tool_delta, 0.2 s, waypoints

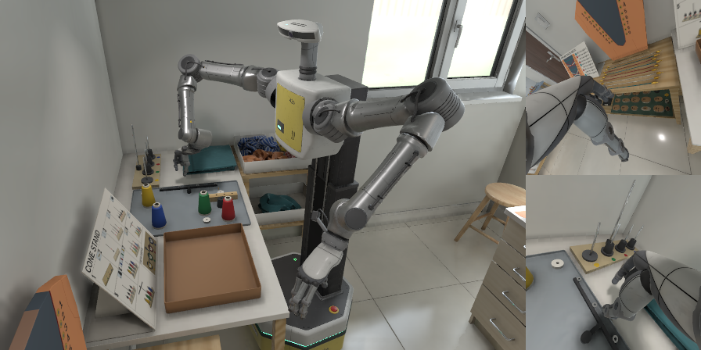R -377 855 1559, -17 98 -11, -70 -4 72, 30, tips 13 19 134, 16 82 135, 7 47 80, -11 43 71. L 133 734 687, 0 100 0, 67 0 74, 104, tips 9 10 133, 25 -112 135, 6 -113 135, -11 -113 131. Base. Camera 948, 1 49 87, 100 -2 0

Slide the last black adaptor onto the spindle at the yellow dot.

R494448495502495489501t500500500i500500500m500500499r500500499 L500500500 B500500500
